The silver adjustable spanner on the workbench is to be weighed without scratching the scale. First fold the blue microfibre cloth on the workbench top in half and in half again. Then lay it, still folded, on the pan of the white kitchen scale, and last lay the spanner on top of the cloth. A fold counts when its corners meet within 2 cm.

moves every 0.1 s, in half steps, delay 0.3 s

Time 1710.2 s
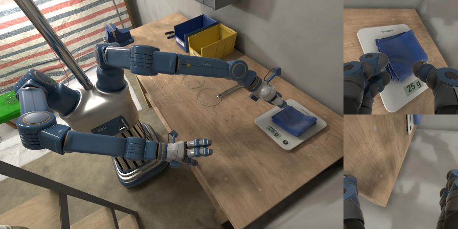C553 R504638306595532496532405499114t500429616i515571617m485570617e380595318 L583631352578559478501464407030t500527616i515474617m485474617e466583370

L514504487531516489500
L514504487531516489500
L514504487531516489500
L515504488531516489500
L515506488528516490500
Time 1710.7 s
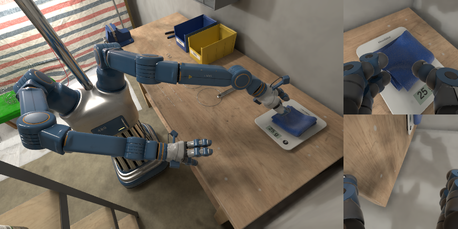C553 R504638306595532496532405499114t500429616i515571617m485570617e380595318 L587632349581557483484493402030t500527616i515474617m485474617e468591369

L511516488524514492500
L507526490520512492500
L505530496512506495500
L503530499
L500518500
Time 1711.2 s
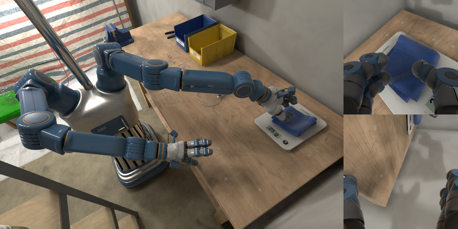C553 R504638306595532496532405499114t500429616i515571617m485570617e380595318 L591635345583554486471521407030t500527616i515474617m485474617e471599371

L499506502
hold
hold
L497506496501498498500
L492514494500496496500
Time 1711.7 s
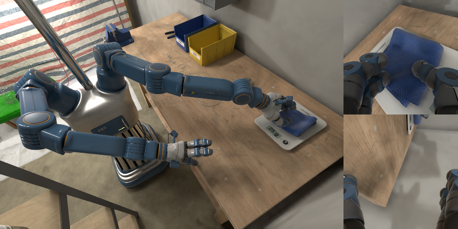C553 R504638306595532496532405499114t500429616i515571617m485570617e380595318 L591641345584553486470524408030t500527616i515474617m485474617e472602372

L492516494
L496512498
L500510500
L500510500
L500510500
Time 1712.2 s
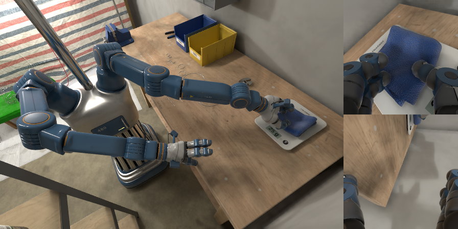C553 R504638306595532496532405499114t500429616i515571617m485570617e380595318 L590643343585552488472525407030t500527616i515474617m485474617e470605370

L499510502
hold
hold
hold
L496502498500496500500t500500501
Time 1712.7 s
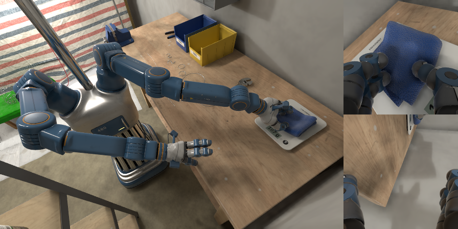C553 R504638306595532496532405499114t500429616i515571617m485570617e380595318 L590646343585551488472525407030t500527616i515474617m485474617e470606370

L493502496500490500500m499500500
L490502493498488499500
L488502489500486496500
L488502489500484491500t500501500
L486502488499484488500m498501500
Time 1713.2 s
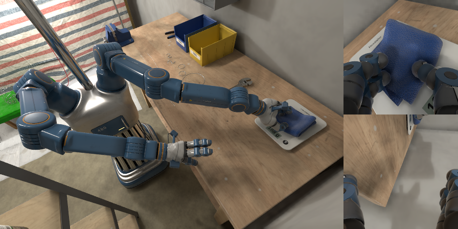C553 R504638306595532496532405499114t500429616i515571617m485570617e380595318 L589646343585551492476525406030t500526616i515474617m486474617e469609369

L488502489499486484500
L488500489500486482500t500502500
L487502491500488482500
L489502492500488482500m498501500
L490500493499490484500
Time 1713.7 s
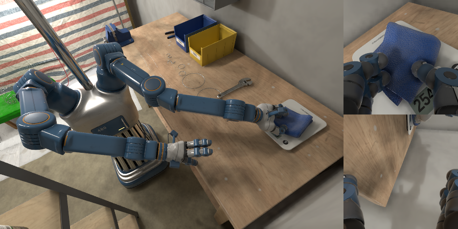C553 R504638306595532496532405499114t500429616i515571617m485570617e380595318 L586647340591542504492526404030t500526616i515474617m485474618e465618366

L494502495500494487500
hold
hold
hold
L500494500
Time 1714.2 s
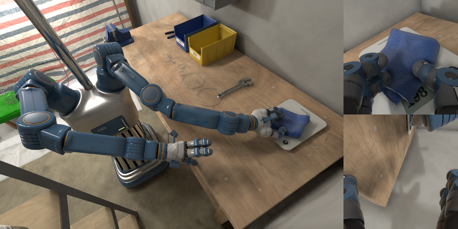C553 R504638306595532496532405499114t500429616i515571617m485570617e380595318 L584647338595529512504527404031t500528616i515474617m485474618e463624366

L500488500m498502499
L499482502t500499500m499502499
L497480501e491482486
L496476500m501500500
L494474503
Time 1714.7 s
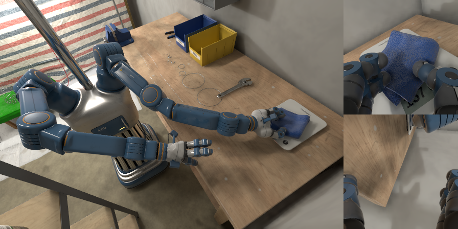C553 R504638306595532496532405499114t500429616i515571617m485570617e380595318 L584645338595529512504527404031t500528616i515474617m484475617e463623366

L495474504
L495478504m501499500
L496486503
hold
hold
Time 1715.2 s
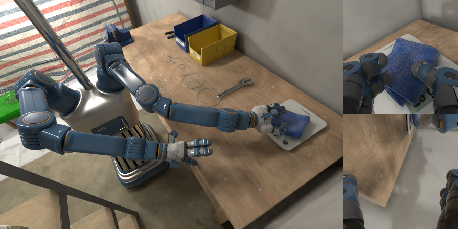C553 R504638306595532496532405499114t500429616i515571617m485570617e380595318 L583639339595529512504527404029t500527616i515474617m484475617e460619362

hold
Lt500508500i500493500m500493500
Li500489503
Li500489503m500493500
Li500488502m500492500
Li500488501m500492500
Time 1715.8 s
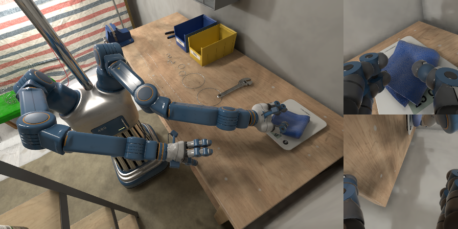C553 R504638306595532496532405499114t500429616i515571617m485570617e380595318 L583638339595529512504527404034t500529616i515472617m485472617e459619361

Li500488501
Li500488500
Li500488499
Li500488499
Li500488498
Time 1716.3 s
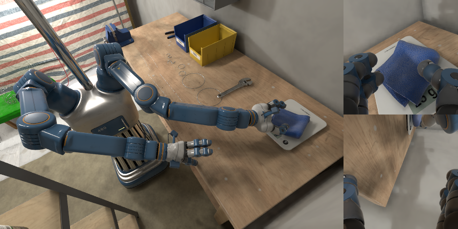C553 R504638306595532496532405499114t500429616i515571617m485570617e380595318 L583638339595529512504527404053t500535616i515456621m485463617e459619361

Li500488498
Li500488497
Li500488496
Li500488496
Li500490496
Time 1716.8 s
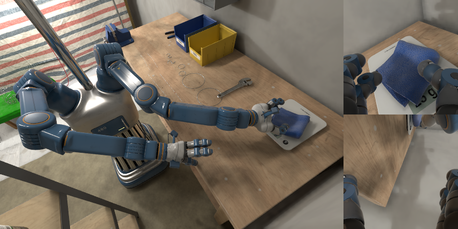C553 R504638306595532496532405499114t500429616i515571617m485570617e380595318 L583638339595529512504527404061t500535616i515440619m485461617e459619361

Li500492497
Li500493497
L499498502
L495488513i500496498
L488478527499504502500
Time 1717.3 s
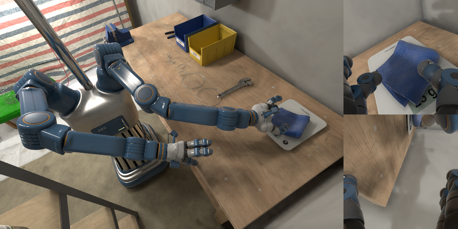C553 R504638306595532496532405499114t500429616i515571617m485570617e380595318 L583638339595529512504527404068t500535616i515426614m485461617e459619361

L490480531500514504500
L498492529501522507500
L505506530502522510500
L502508517502522510500
L500510509503520508500e550386565
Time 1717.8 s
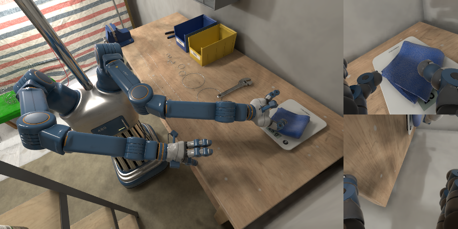C553 R504638306595532496532405499114t500429616i515571617m485570617e380595318 L581635344595531505496526404071t500535616i515421612m485461617e455606357

L500506504503522508500
L503506508501528512500
L504504509501534512500
L506500510499532511500e560460618
L504506509501526512500e556484613
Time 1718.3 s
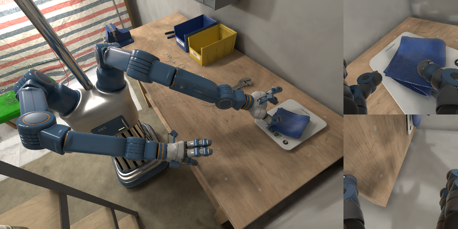C553 R504638306595532496532405499114t500429616i515571617m485570617e380595318 L582637348591538487475527407071t500535616i515421612m485461617e468577375

L505506512502526510500e552500616
L506504514502528510500e548514616
L509502518501530512500e541526607
L510506519501534512500
L509510521500536513500
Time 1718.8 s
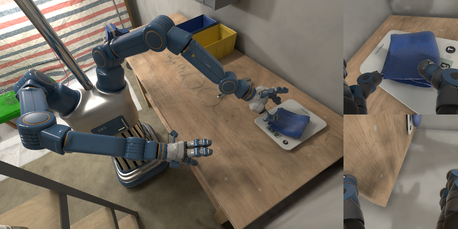C553 R504638306595532496532405499114t500429616i515571617m485570617e380595318 L583638350581546464450525417071t500535616i515421612m485461617e482573404

L507512522500534513500
L506512519501532512500
L505512516502524510500
L503510511500518509500e505530494
hold
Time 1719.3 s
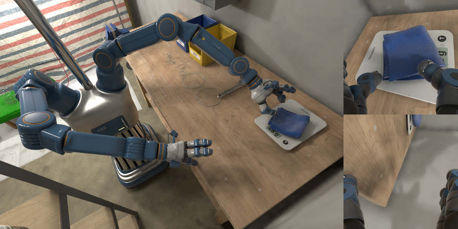C553 R504638306595532496532405499114t500429616i515571617m485570617e380595318 L586638355562554443425519437071t500535616i515421612m485461617e488583420

L499500502
L498500504500500500500
hold
L500502500
L502504496499496502500
